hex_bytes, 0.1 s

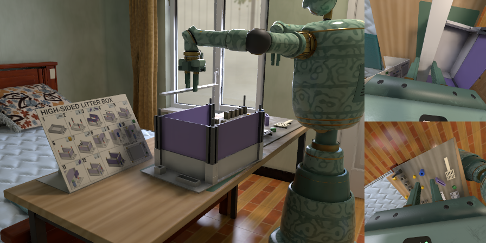R 576 131 2083, 0 100 0, 64 0 -77, 24. L 40 192 1400, 0 100 1, 76 1 -65, 29. Base. Camera 1265, 0 23 97, 100 0 0

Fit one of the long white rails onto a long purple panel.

800800800800800800C7A783812881800800800FFF800800800
